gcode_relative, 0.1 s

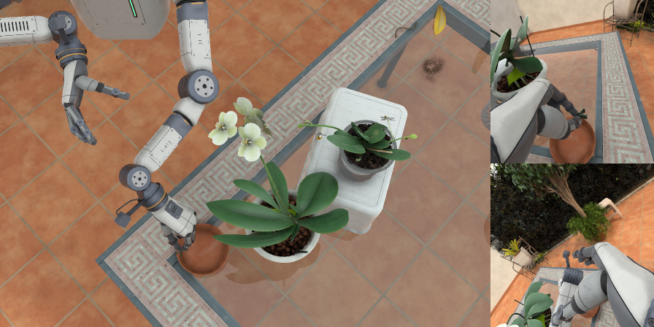R 422 29 462, 52 81 -27, 82 -56 -10, 96, tips 15 -12 123, 21 106 124, 4 106 125, -13 107 122, -28 104 102. L 651 161 203, 42 -4 -91, -30 -95 -10, 0, tips 17 -40 124, 16 -56 125, 7 -44 67, -10 -41 60, -22 -41 54. Camera 874 323 1379, -35 0 -94, 0 100 0

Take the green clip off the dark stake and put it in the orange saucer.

T2 G91 G1 X-4.3 Y6.8 Z-22.7 A-1.1 B-0.5 C-0.6 S0.0
